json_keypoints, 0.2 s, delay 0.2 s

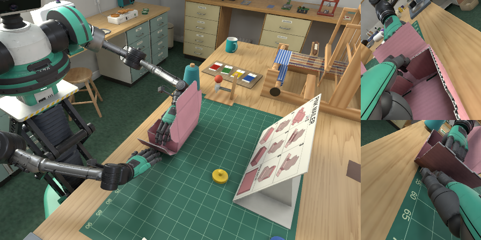R 539 -14 879, -3 21 -98, -9 97 22, 30, tips 55 104 74, 27 143 97, 4 153 102, -18 145 97, -40 123 85. L 515 203 898, 4 -22 -97, -13 97 -22, 96, tips 15 30 111, 21 -126 110, 4 -126 111, -12 -123 111, -29 -121 88. Base. Camera 949 -414 1615, -39 66 -64, 85 53 3
{"right": {"points": [542.1, -40.1, 996.5, 541.1, -38.4, 874.0, 536.4, 9.8, 884.7], "thumb": [55.4, 103.7, 74.3], "index": [26.6, 143.2, 97.0], "middle": [4.2, 153.4, 102.0], "ring": [-17.6, 145.0, 97.4], "little": [-39.7, 122.6, 85.0]}, "left": {"points": [510.2, 229.5, 1015.0, 507.6, 259.0, 885.1, 522.1, 146.9, 911.1], "thumb": [15.3, 30.0, 110.9], "index": [20.6, -125.5, 109.8], "middle": [3.9, -125.9, 110.9], "ring": [-12.2, -122.7, 110.9], "little": [-29.2, -121.1, 88.0]}, "base": [0.0, 0.0, 0.000]}

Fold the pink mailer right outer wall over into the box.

{"right": {"points": [541.8, -25.3, 1001.8, 540.9, -21.4, 879.4, 536.2, 26.7, 891.0], "thumb": [55.2, 103.8, 74.3], "index": [26.8, 142.9, 97.5], "middle": [4.2, 153.8, 101.6], "ring": [-17.7, 144.6, 97.7], "little": [-39.4, 122.5, 85.0]}, "left": {"points": [510.1, 231.6, 1007.9, 506.7, 259.8, 877.6, 521.3, 147.9, 904.7], "thumb": [15.2, 29.2, 111.4], "index": [20.7, -124.2, 110.5], "middle": [3.9, -125.8, 110.9], "ring": [-13.2, -123.0, 110.7], "little": [-29.1, -118.8, 90.4]}, "base": [0.0, -0.1, 0.000]}
